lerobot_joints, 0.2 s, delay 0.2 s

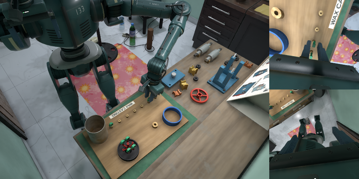R joints 136 37 -82 118 -40 101 -91, 246 -109 420, 0 0 -100, 0 -100 0, 110. L joints 86 61 -104 114 83 -69 -25, 406 250 59, 2 -10 -99, -98 -21 0, 22. Torso joints 434. Base. Camera 842 -41 808, -54 26 -80, 43 90 1
{"right_j1.pos": 136.1, "right_j2.pos": 37.2, "right_j3.pos": -82.2, "right_j4.pos": 118.4, "right_j5.pos": -39.8, "right_j6.pos": 100.9, "right_j7.pos": -91.0, "right_grip.pos": 100, "left_j1.pos": 85.5, "left_j2.pos": 61.3, "left_j3.pos": -104.2, "left_j4.pos": 113.5, "left_j5.pos": 83.0, "left_j6.pos": -68.8, "left_j7.pos": -24.7, "left_grip.pos": 20, "t1.pos": 433.9, "forward.pos": 0.0, "left.pos": 0.0, "turn_left.pos": 0.0}

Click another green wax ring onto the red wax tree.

{"right_j1.pos": 136.1, "right_j2.pos": 37.2, "right_j3.pos": -82.2, "right_j4.pos": 118.4, "right_j5.pos": -39.8, "right_j6.pos": 100.9, "right_j7.pos": -91.0, "right_grip.pos": 100, "left_j1.pos": 85.3, "left_j2.pos": 61.1, "left_j3.pos": -104.3, "left_j4.pos": 113.3, "left_j5.pos": 82.8, "left_j6.pos": -68.7, "left_j7.pos": -24.7, "left_grip.pos": 20, "t1.pos": 433.9, "forward.pos": -0.2, "left.pos": 0.2, "turn_left.pos": 0.0}
